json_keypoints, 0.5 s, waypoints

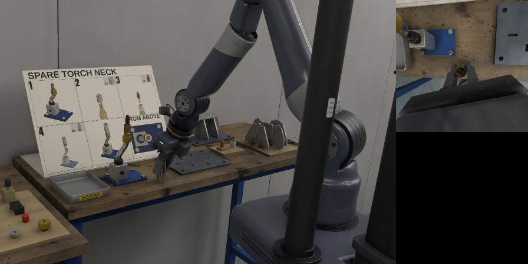R 455 223 40, 34 19 -92, 49 -87 0, 22. Base. Camera -654 675 513, 86 -43 -29, -43 -90 8
{"arm": {"points": [414.2, 199.8, 150.3, 444.2, 241.3, 39.7, 464.8, 204.3, 39.5]}, "base": [0.0, 0.0, 0.000]}

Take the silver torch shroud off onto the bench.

{"arm": {"points": [415.3, 200.7, 148.8, 450.6, 231.7, 37.9, 460.4, 214.3, 38.0]}, "base": [-0.2, 0.0, 0.000]}
